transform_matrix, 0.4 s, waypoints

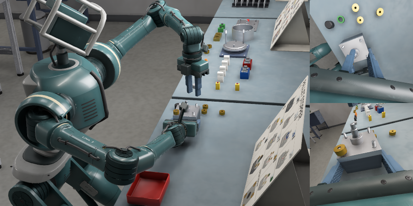R 398 143 26, -4 95 -30, 100 4 0, 84. L 423 189 130, 0 0 -100, 85 -52 0, 30. Base. Camera 796 -1417 943, -27 84 -46, 96 27 -7
right matrix: -0.013 0.999 -0.041 0.398 0.295 0.043 0.955 0.143 0.955 0.000 -0.295 0.026; gripper: 0.084
left matrix: 0.523 0.853 0.005 0.423 0.853 -0.523 0.000 0.189 0.002 0.004 -1.000 0.130; gripper: 0.030
base: 0.000 0.000 0.000

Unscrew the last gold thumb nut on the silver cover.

right matrix: -0.011 0.999 -0.038 0.397 0.290 0.040 0.956 0.143 0.957 -0.001 -0.290 0.026; gripper: 0.074
left matrix: 0.980 0.199 -0.001 0.396 0.199 -0.980 -0.003 0.167 -0.001 0.002 -1.000 0.128
